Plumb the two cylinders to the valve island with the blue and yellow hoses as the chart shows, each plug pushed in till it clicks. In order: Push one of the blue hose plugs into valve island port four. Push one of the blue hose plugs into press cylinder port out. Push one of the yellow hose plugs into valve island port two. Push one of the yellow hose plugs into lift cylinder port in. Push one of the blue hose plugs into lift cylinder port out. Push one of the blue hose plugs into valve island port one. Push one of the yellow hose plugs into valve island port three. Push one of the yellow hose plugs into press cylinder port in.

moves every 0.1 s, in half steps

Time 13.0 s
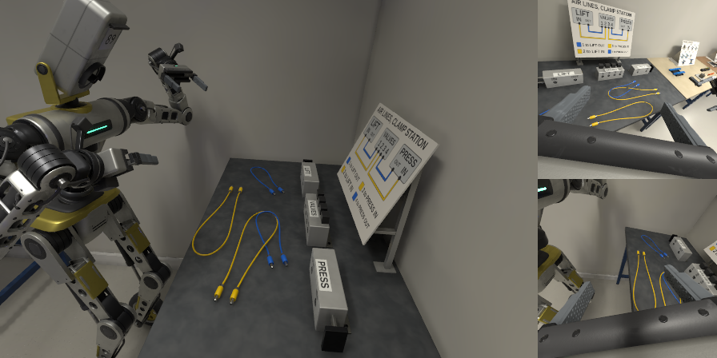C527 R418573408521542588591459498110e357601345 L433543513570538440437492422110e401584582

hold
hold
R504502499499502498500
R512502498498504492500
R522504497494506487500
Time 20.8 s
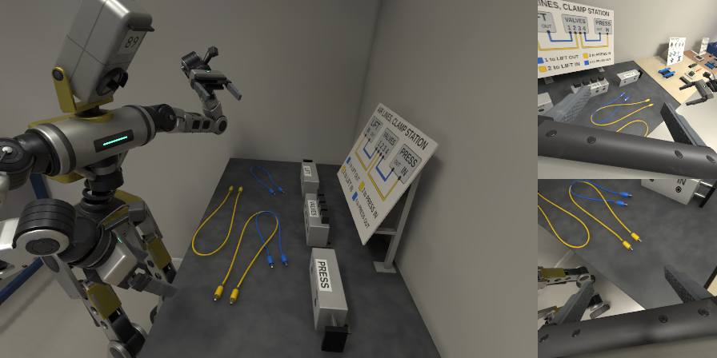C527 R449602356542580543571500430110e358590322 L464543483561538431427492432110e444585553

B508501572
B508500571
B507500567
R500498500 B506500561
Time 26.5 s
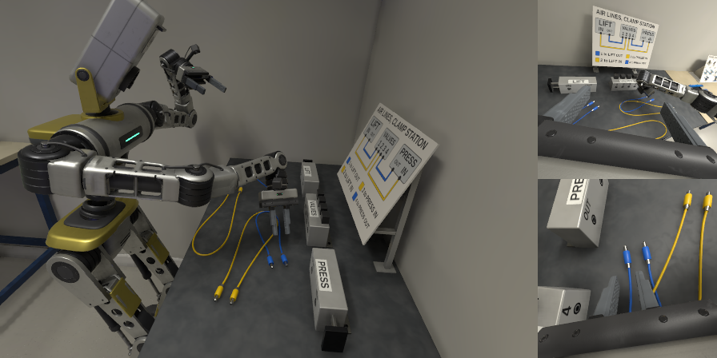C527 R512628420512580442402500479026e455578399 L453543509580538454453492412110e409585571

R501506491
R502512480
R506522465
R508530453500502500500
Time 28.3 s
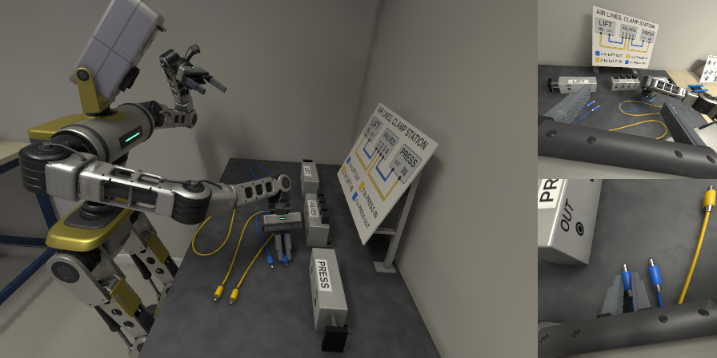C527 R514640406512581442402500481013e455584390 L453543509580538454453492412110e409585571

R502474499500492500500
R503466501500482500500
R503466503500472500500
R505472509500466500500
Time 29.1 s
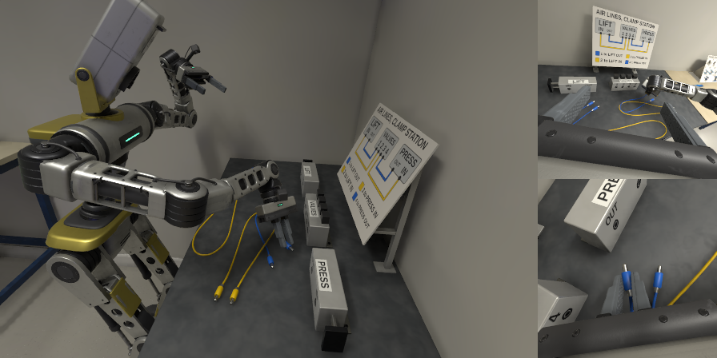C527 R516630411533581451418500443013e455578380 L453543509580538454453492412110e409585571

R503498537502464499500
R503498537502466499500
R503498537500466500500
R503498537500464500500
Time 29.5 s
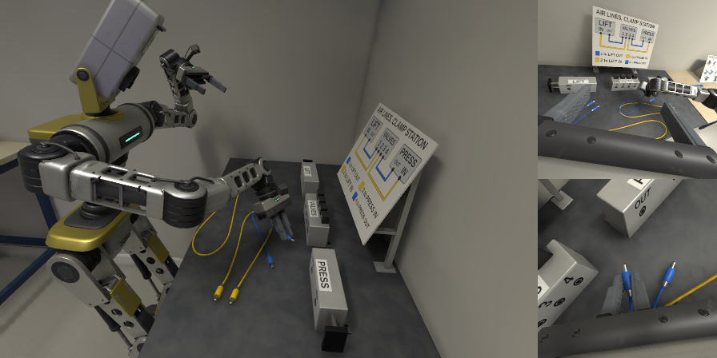C527 R516630418544581461433500426013e455577378 L453543509580538454453492412110e409585571

R503500537501464502500
R503500537501464502500
R504500539500464500500
R507502536502464499500
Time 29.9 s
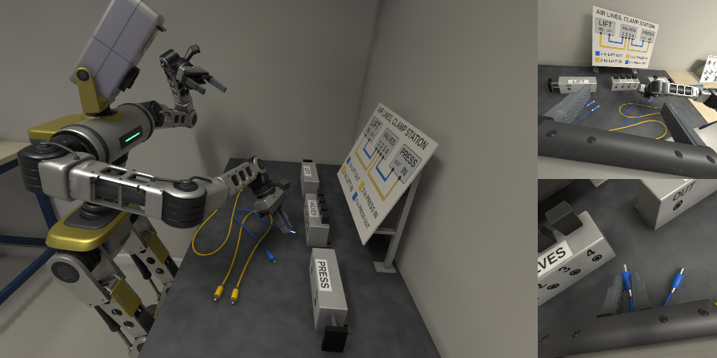C527 R517630428553581476459500409013e455576377 L453543509580538454453492412110e409585571

R511504530502464499500
R523510520500464500500
R533512511500466500500
R531512505501474502500
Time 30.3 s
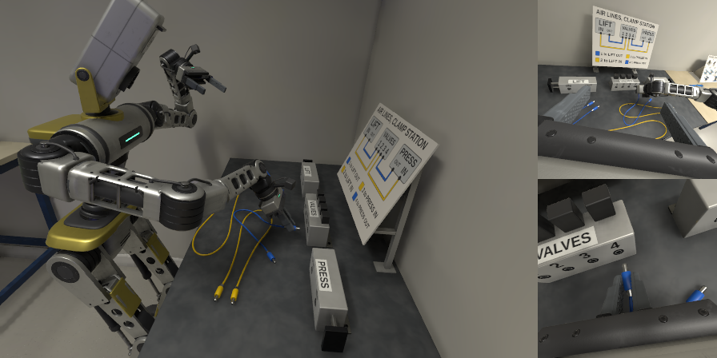C527 R522631432558581491485500401013e455577375 L453543509580538454453492412110e409585571

R521508500500484500500
R510504499
R504502499500498500500
hold
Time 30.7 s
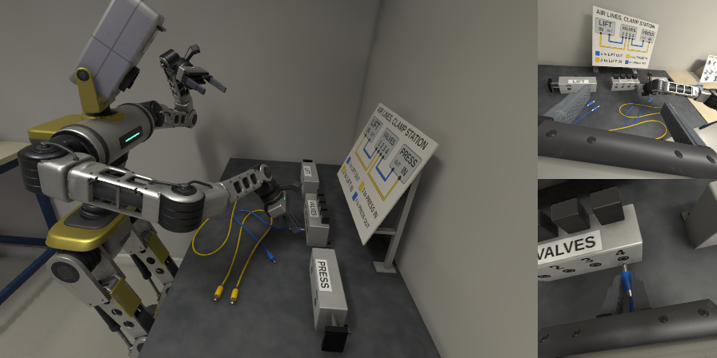C527 R525633432558581496493500400013e455577375 L453543509580538454453492412110e409585571

hold
hold
R503496501
R506496500501500502500
R508498500
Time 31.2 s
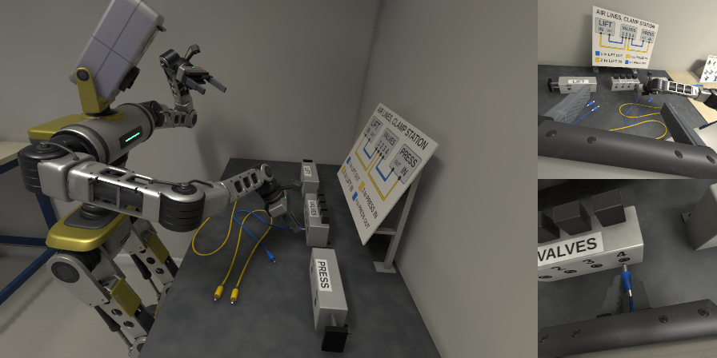C527 R526632432557582496493500400013e455577375 L453543509580538454453492412110e409585571

R510500499
R510500499
R510500499
R511500501
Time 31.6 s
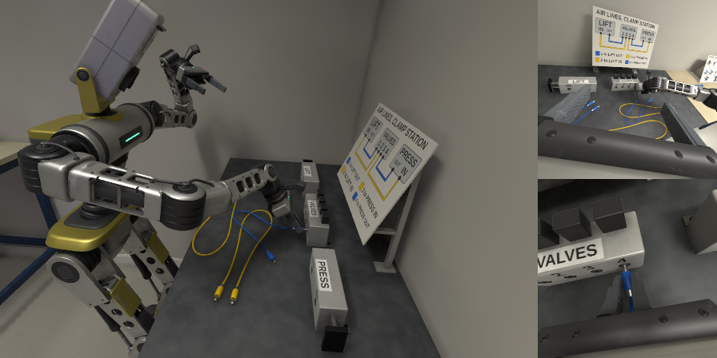C527 R528632432557582496493500400013e455577376 L453543509580538454453492412110e409585571

R513500500
R515500500
R513500500
R515500502501500497500
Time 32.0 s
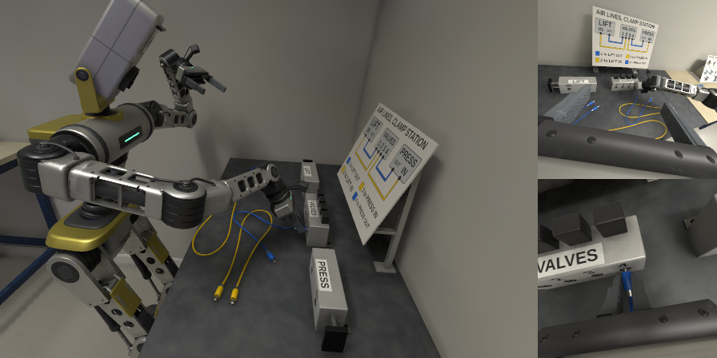C527 R529632432556582496493500400013e455577377 L452543509580538454453492412110e409585571

R517500501
R521500500
R521500500
R517500501
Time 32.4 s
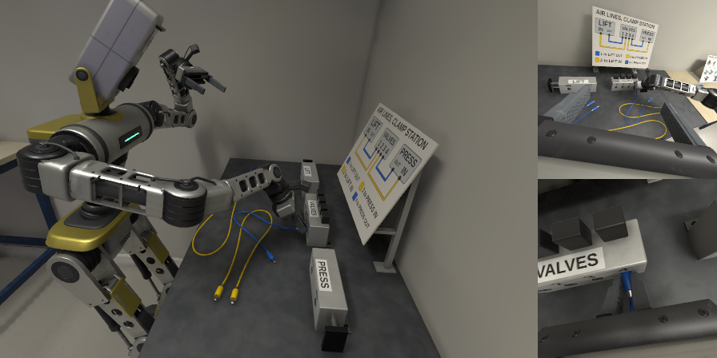C527 R531632432556583496492500400013e455577379 L452543509580538454453492412110e409585571

hold
R511500501
R507500502
R501500502
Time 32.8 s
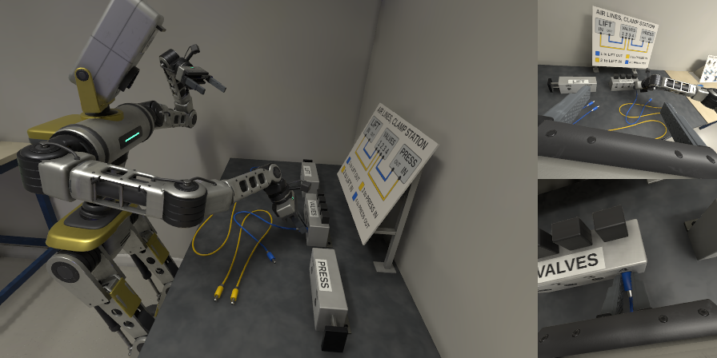C527 R531632432556583496492500400013e455577378 L452543509580538454453492412110e409585571

R497498503
hold
hold
R497498503500500500515
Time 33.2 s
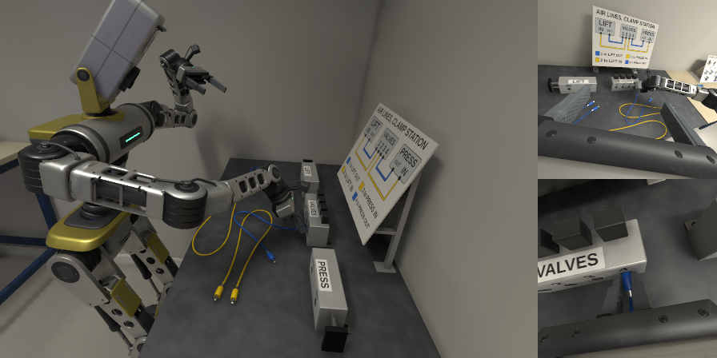C527 R531632432557582496492500400013e455577378 L453543509580538454453492412110e409585571

R495498504500500500513
R497498503
hold
hold
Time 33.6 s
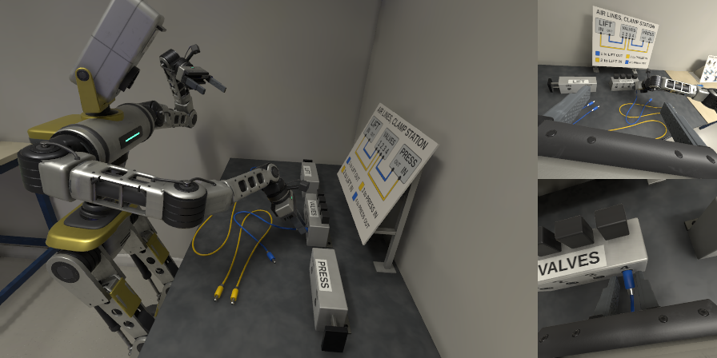C527 R530632432557582496492500400026e455577378 L453543509580538454453492412110e409585571

R492490500
R484476501500502500500
R479466498500512500500
R475464495500526500500
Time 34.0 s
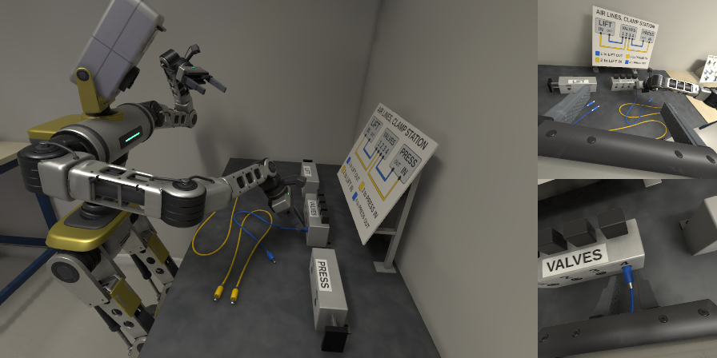C527 R527628432557582494489500401026e455575376 L453543509580538454453492412110e409585571

R470470493500534500500
R466482492500536500500
R465492488500536500500
R462498487498536501500
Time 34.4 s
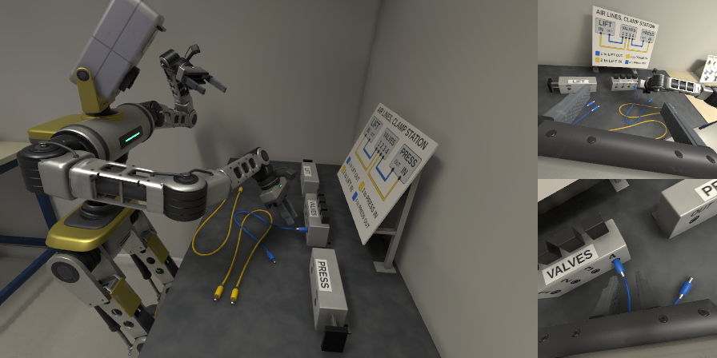C527 R520623430554582479463501407026e456573378 L453543509580538454453492412110e409585571

R458502486498538501500
R455504485500538500500
R455502485500536500500
R456502487500536500500
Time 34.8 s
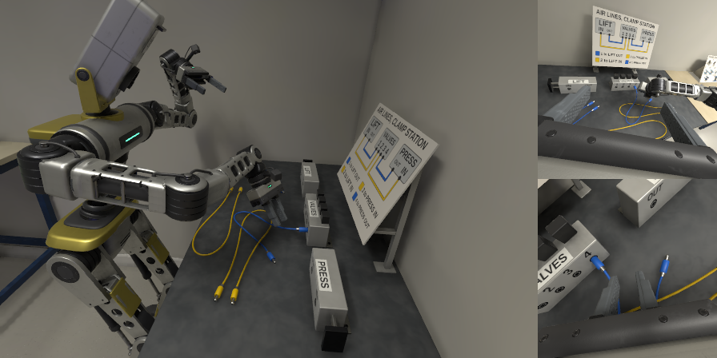C527 R512623427547582466441501419026e456574380 L453543509580538454453492412110e409585571

R458504488498536501500e502494514
R458504486499536503500e504478513
R462506485500536500500e504476511
R466510484500536500500e503480510
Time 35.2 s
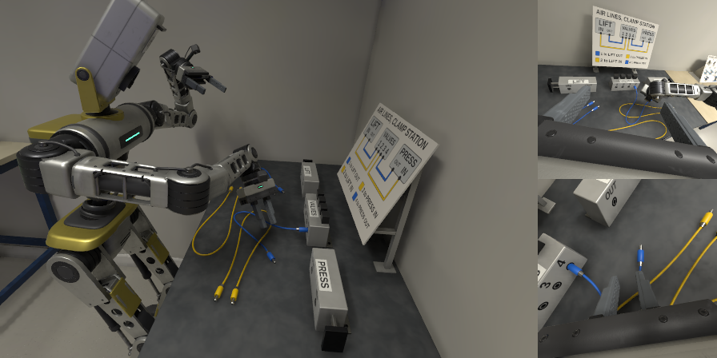C527 R501624424535581453419500441026e457571383 L453543509580538454453492412110e409585570

R478516484500530500500e502488508
R495518483500520500500e502496506
R502514487501512502500
hold
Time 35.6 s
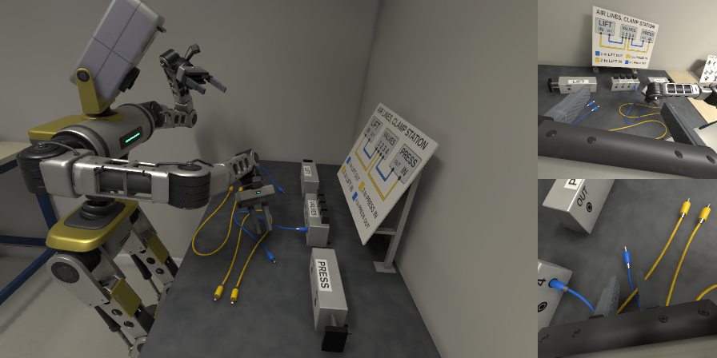C527 R499628421526581448410500455026e457570384 L453543509580538454453492412110e409584571

R500502500500500500500
hold
hold
R503504495
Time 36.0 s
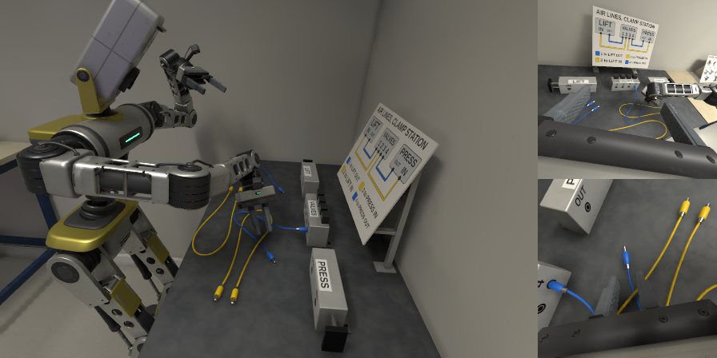C527 R499628421526581448410500456026e457570384 L453543509580538454453492412110e409585571

R507510487e500492494
R513522475e498488488
R519530460500502500500e498498482
R520538458
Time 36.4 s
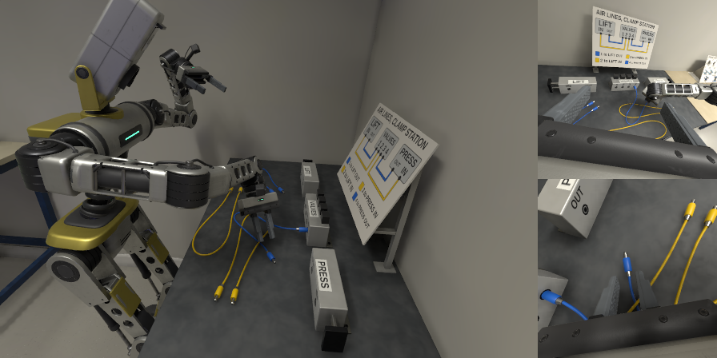C527 R501632415526581448410500456026e457569381 L453543509580538454453492412110e409585570

R520540464
R513532475
R505528488
R503516497
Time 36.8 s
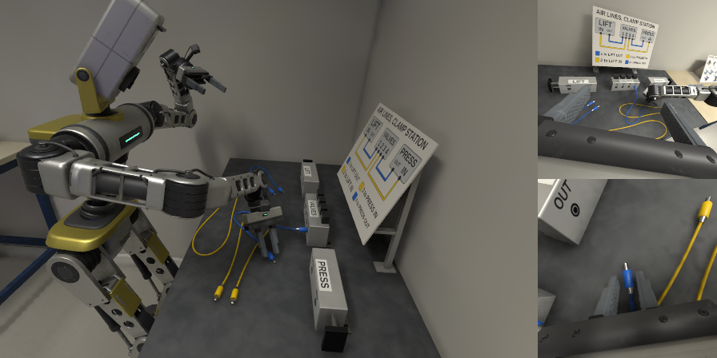C527 R504640409525581448410500456026e456573379 L453543509580538454453492412110e409585571

R502506499
hold
R498500501500500500474
hold
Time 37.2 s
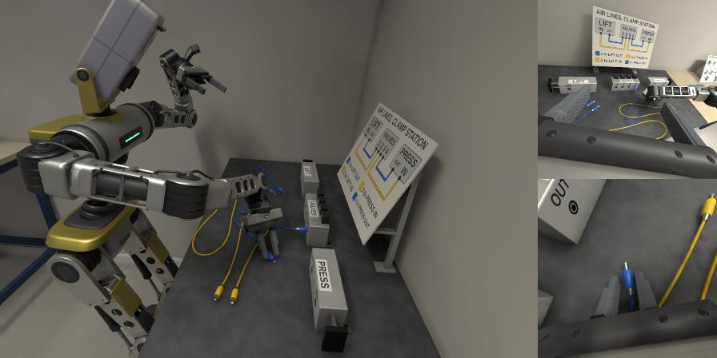C527 R504641409525581448410500456014e456573379 L453543509580538454453492412110e409585571

R500500500
hold
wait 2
R499484498500498500500
R501468497500494500500
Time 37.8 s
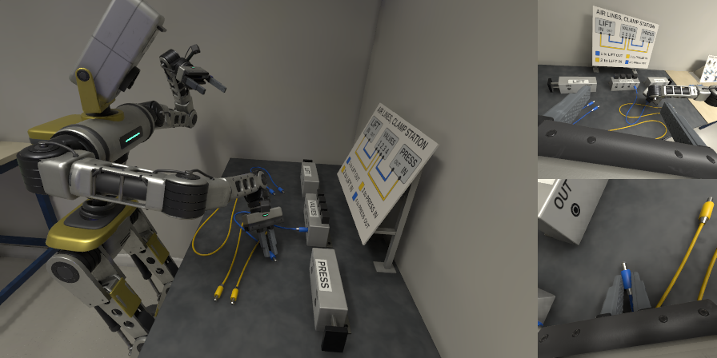C527 R504638409526581448411500455014e456573378 L453543509580538454453492412110e409585571

R503460497500482500500
R505460496500470500500
R507468489501464502500
R511480482501464502500
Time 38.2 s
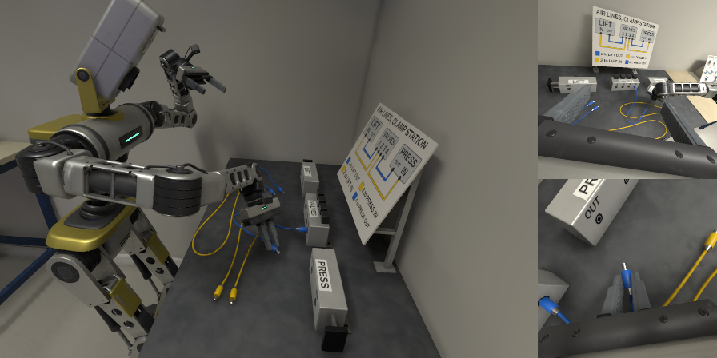C527 R506631407537582456423500436014e455567371 L453543509580538454453492412110e409585571

R514490472501464502500
R517494467500464500500
R516496464502464499500
R514500464503464501500
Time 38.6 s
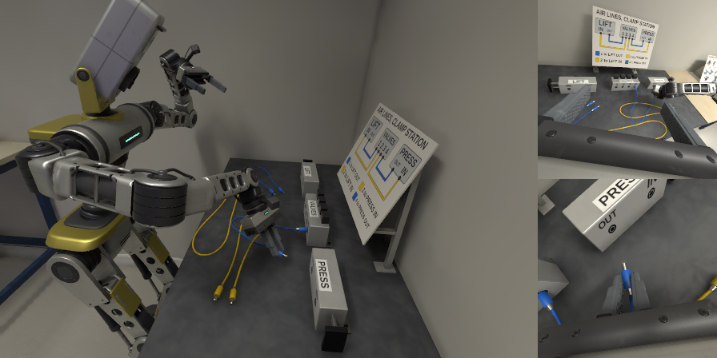C527 R509630400547582468444500417014e451564359 L453543509580538454453492412110e409585571

R514500464501464502500
R516498464500464500500
R518498465500464500500
R521502468501464502500e473494460
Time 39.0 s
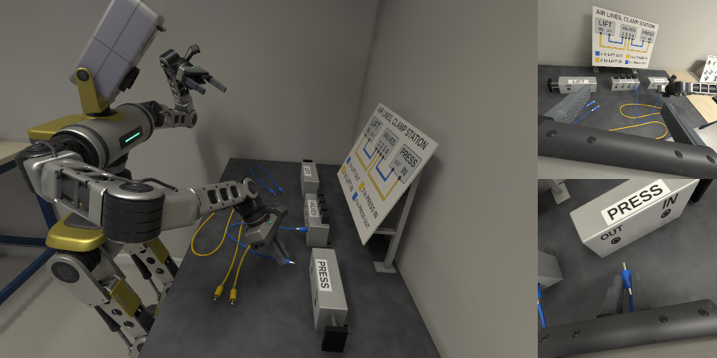C527 R513629393553583482468500405014e444563348 L453543509580538454453492412110e409585571

R530510476501464502500e481498474
R537514484501466502500e489502487
R534516494500474500500
R529510497502482499500
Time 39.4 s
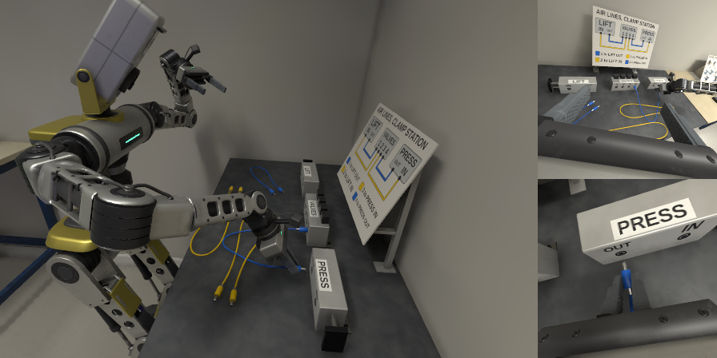C527 R520632390555583495490500400014e442563344 L453543509580538454453492412110e408585571

R515504500
R504502501500498500500
R500500500
hold
hold
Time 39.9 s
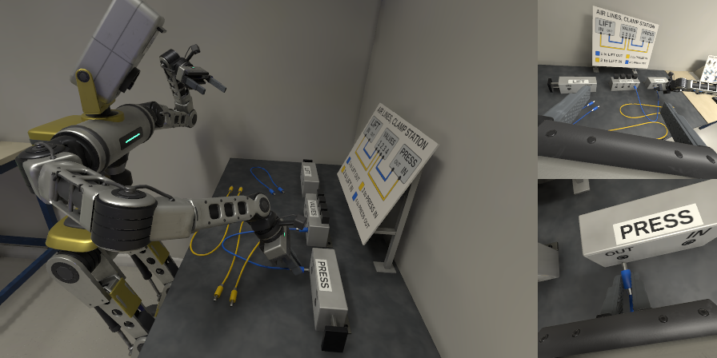C527 R521633390555583496493500400014e442564344 L453543509580538454453492412110e408584571

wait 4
R504498501
R508496500
R510498499501500502500
R510500499
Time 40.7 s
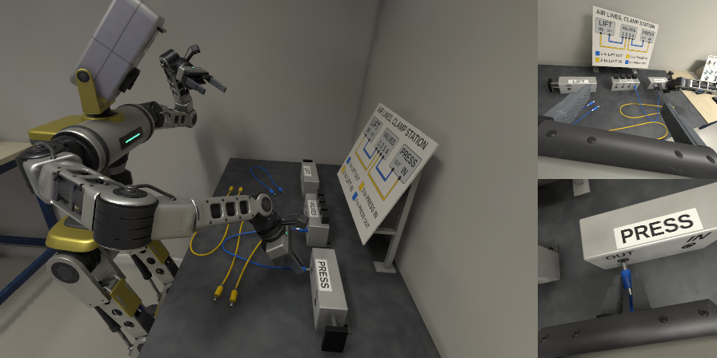C527 R523632389555583496493500400014e442563345 L453543509580538454453492412110e408585571

R509500501
R511498501
R511498501
R513498500
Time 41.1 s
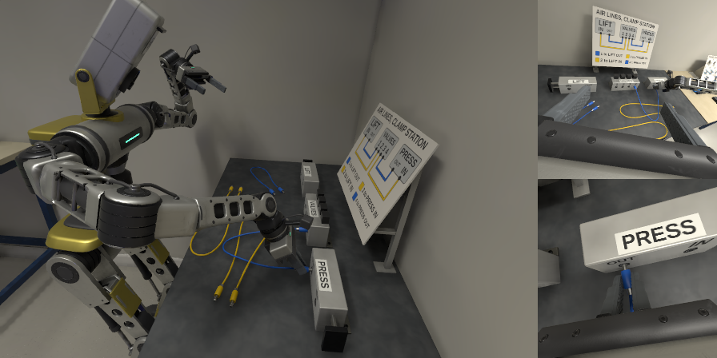C527 R525632389554584496492500400014e443564346 L453543509580538454453492412110e408584571

R515498500
R515498500
R516498499
R519498500
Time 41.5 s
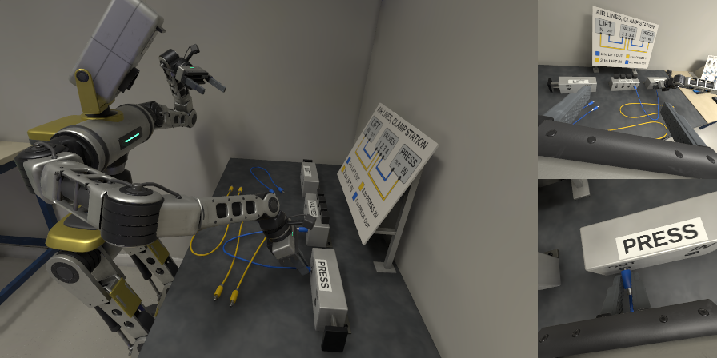C527 R526632389553584496492500400014e444564347 L452543509580538454453492412110e408584571

R521498500
R518496498
R516496499
hold
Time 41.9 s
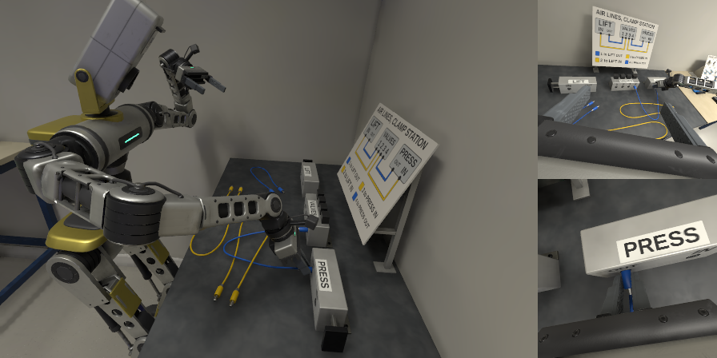C527 R527632389553585496492500400014e445564348 L452543509580538454453492412110e408585571

R512496498
R506496498
R502498499
R498498501
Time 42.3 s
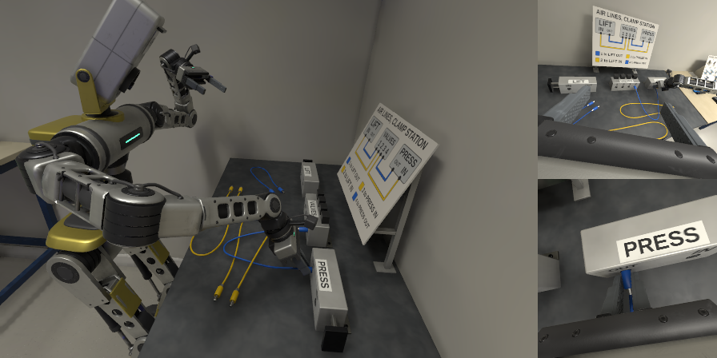C527 R527632389554584496493500400013e444564347 L453543509580538454453492412110e408585571

R496498501
hold
hold
R498498501
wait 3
R500500500
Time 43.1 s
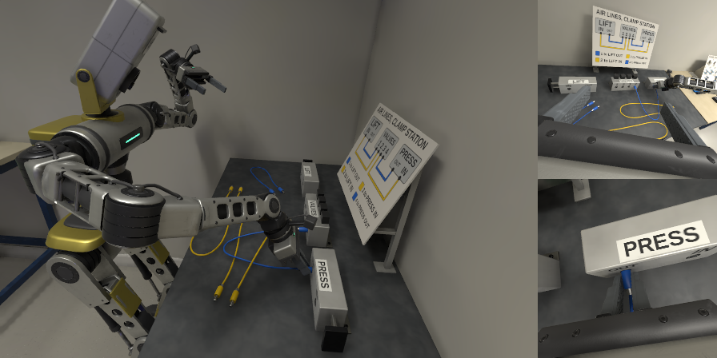C527 R527632389555584496493500400013e444564347 L453543509580538454453492412110e408584571

hold
hold
hold
R500500500500500500514
hold
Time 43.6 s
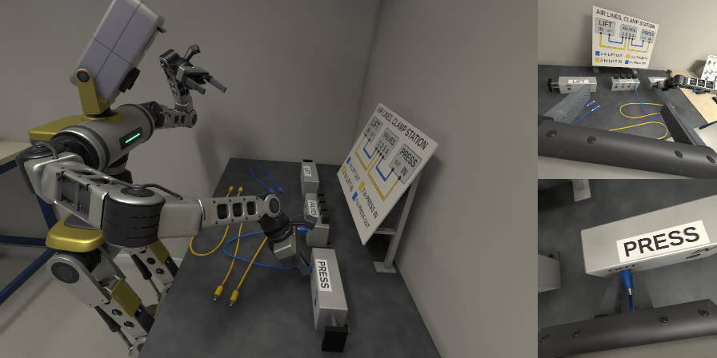C527 R527632389555584496493500400028e444564347 L453543509580538454453492412110e408585571

R498498501
R490488501
R477472501500498500500
R460450498500496500500
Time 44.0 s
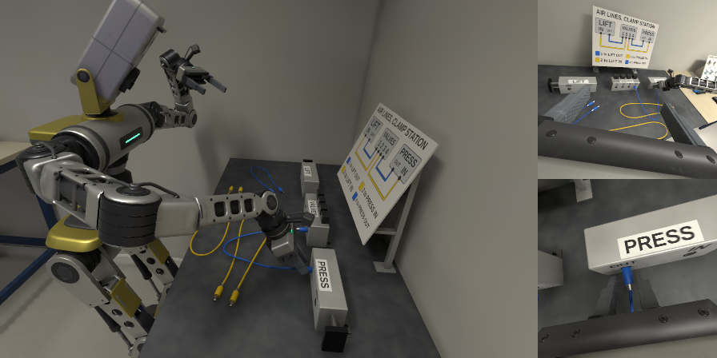C527 R524629390555584497493500400027e443563345 L453543509580538454453492412110e408585571

R441436493500492500500
R423436488499490498500
R407446485499490498500
R405454484500490500500e430474444
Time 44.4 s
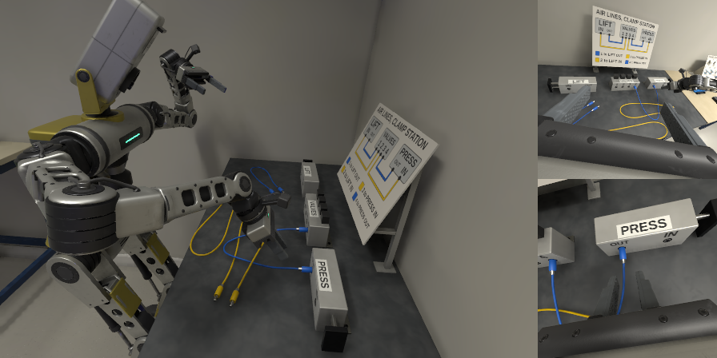C527 R508616387556583500500500400027e431557334 L453543509580538454453492412110e409585571

R410458486500490500500
R429468489
R452478494501496502500
R476490497
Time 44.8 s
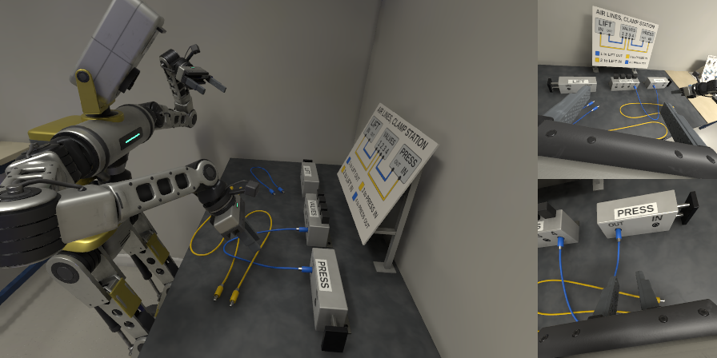C527 R493609385556583503505500400027e419554326 L453543509580538454453492412110e408585571

R493496498
hold
hold
hold
L502502499498500501500
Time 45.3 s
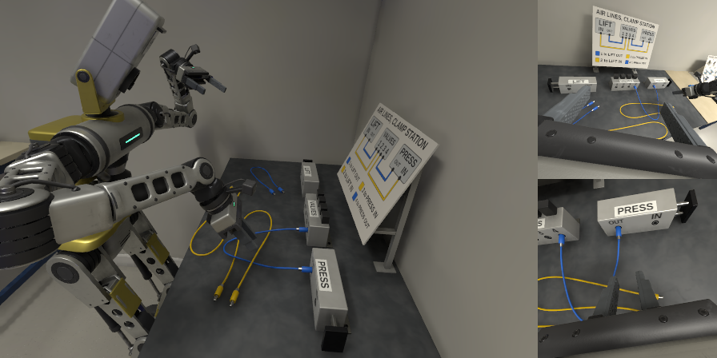C527 R492608385556583503505500400027e419554325 L453543509580538454453492412110e408584571

L504504499497500503500
L506506498496498508500
L508506498493498511500e508500500
L510510497489498512500e513502494
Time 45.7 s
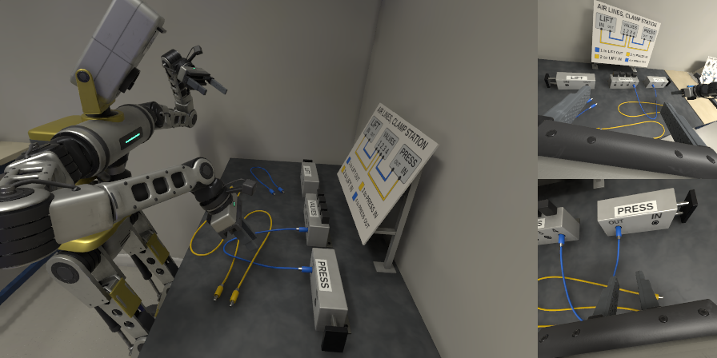C527 R492608385556583503505500400027e419554325 L454544509578541453454486412110e409584571

L513512496488496514500e511504496
L515516495486496517500e511506496
L517518493485496519500e513504496
L518520492486494521500e515502495
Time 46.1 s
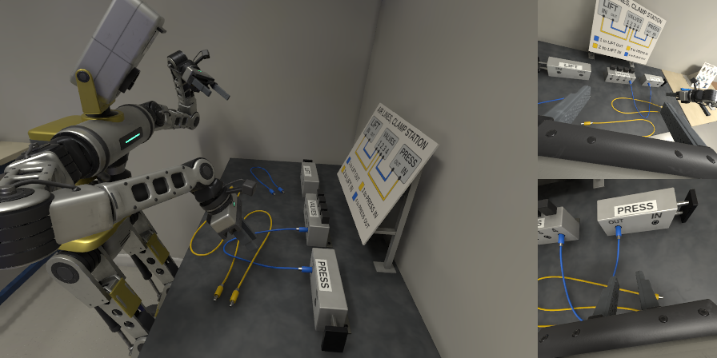C527 R492608385556583503505500400027e419554325 L457548508574545451460472413110e412586570

L520522490484492524500e517502495
L521526487483492526500e519506494
L522528485482492529500e521504493
L524530484482490531500e521504493
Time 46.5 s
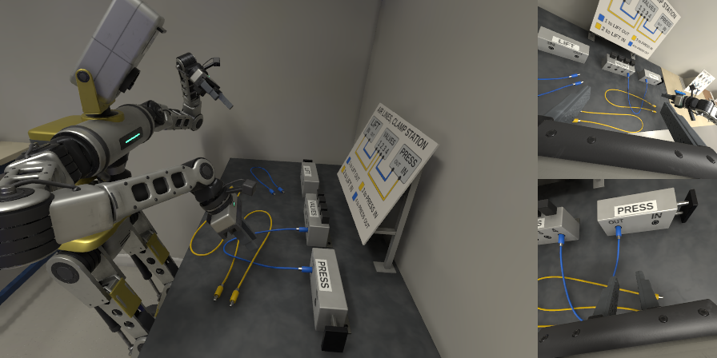C527 R492608385556583503505500400027e419554325 L462553505567553449472454416110e416586568

L524534482484490534500e524500490
L523536478486488536500e529502491
L522538476486486536500e528500489
L519542475488484535500e524500490
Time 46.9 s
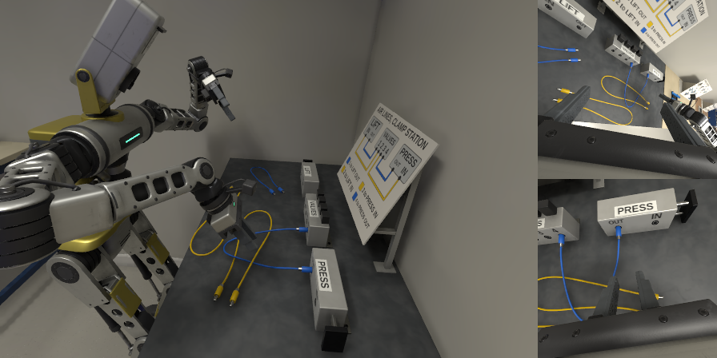C527 R492608385556583503505500400027e419554325 L467561500556564447495439421110e422586566

L519544473490484537500e528498489
L519546473493482538500e530498489
R500500500 L517548474495480537500e527494487
L513550473499480536500e527492487
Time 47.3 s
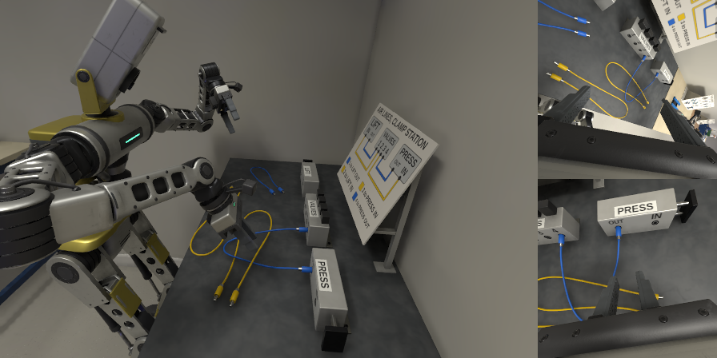C527 R492608385556583503505500400027e419554325 L471572494543575450523437426110e428585564

L511550474501478535500e531490484
L511552476503476535500e529486485
L508552479506474534500e527486487
L505552482510472531500e529488485
